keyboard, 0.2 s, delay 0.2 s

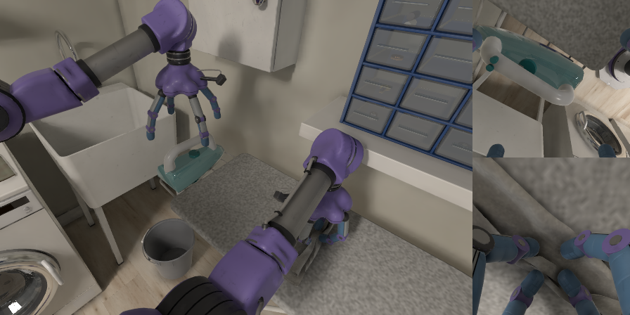R 229 567 401, 4 100 -3, 67 0 74, 37, tips 0 -33 175, 29 0 174, 0 25 173, -26 0 173. L -140 373 638, 0 100 0, 59 0 -81, 195, tips 0 110 179, 110 0 179, 0 -110 179, -110 0 179. Camera 1463, 2 61 79, 100 -3 0

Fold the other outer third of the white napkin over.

R> z2 thumb 0 -2 2 index 4 0 3 middle 0 4 3 ring -3 0 3
